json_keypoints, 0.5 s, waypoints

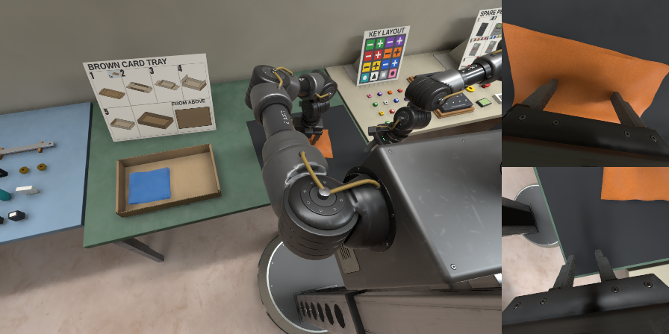R 364 -175 862, 0 14 -99, 100 7 1, 36. L 511 41 796, 0 0 -100, -21 -98 0, 100. Base. Camera -16 389 1606, 47 -12 -88, -18 -98 4
{"right": {"points": [364.5, -192.1, 980.9, 335.9, -177.2, 862.0, 392.1, -173.3, 862.3]}, "left": {"points": [510.4, 41.2, 916.4, 497.9, -17.5, 796.4, 523.4, 99.9, 796.4]}, "base": [0.0, 0.0, 0.000]}

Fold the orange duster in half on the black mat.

{"right": {"points": [364.8, -192.2, 979.9, 335.9, -177.4, 861.0, 392.0, -173.5, 861.1]}, "left": {"points": [479.4, 36.1, 914.3, 436.6, -5.9, 794.3, 522.6, 78.0, 794.4]}, "base": [0.1, 0.0, 0.000]}
